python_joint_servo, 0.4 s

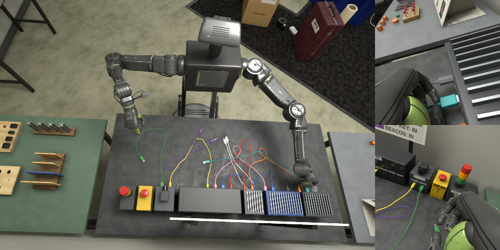R joints -47 74 67 129 91 -69 38, 359 -347 231, 4 38 -93, 100 -7 1, 4, tips 17 33 106, 18 61 108, 6 44 74, -10 40 66, -21 39 59. L joints 76 47 -88 47 48 -71 119, 612 566 44, 34 3 -94, 18 -98 3, 0, tips 14 -38 107, 19 -53 109, 7 -45 63, -10 -43 56, -22 -42 51. Torso joints 407. Base. Camera 778 -173 1258, -40 5 -92, -1 100 6
right.servo_j([-0.813, 1.298, 1.177, 2.249, 1.592, -1.208, 0.656])
right.gripper.move(0.004)
right.move_thumb(0.017, 0.033, 0.106)
right.move_index(0.018, 0.061, 0.108)
right.move_middle(0.006, 0.044, 0.074)
right.move_ring(-0.010, 0.040, 0.066)
right.move_little(-0.021, 0.039, 0.059)
left.servo_j([1.324, 0.814, -1.536, 0.820, 0.833, -1.236, 2.080])
left.gripper.move(0.000)
left.move_thumb(0.014, -0.038, 0.107)
left.move_index(0.019, -0.053, 0.109)
left.move_middle(0.007, -0.045, 0.063)
left.move_ring(-0.010, -0.043, 0.056)
left.move_little(-0.022, -0.042, 0.051)
torso.move(0.407)
base.move(0.000, 0.000, 0.000)

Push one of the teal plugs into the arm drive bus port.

right.servo_j([-0.813, 1.300, 1.176, 2.248, 1.592, -1.206, 0.656])
right.move_ring(-0.010, 0.040, 0.065)
left.servo_j([1.322, 0.794, -1.530, 0.783, 0.834, -1.212, 2.063])
left.move_thumb(0.018, -0.045, 0.103)
left.move_index(0.021, -0.045, 0.104)
left.move_middle(0.007, -0.045, 0.064)
left.move_little(-0.021, -0.041, 0.052)
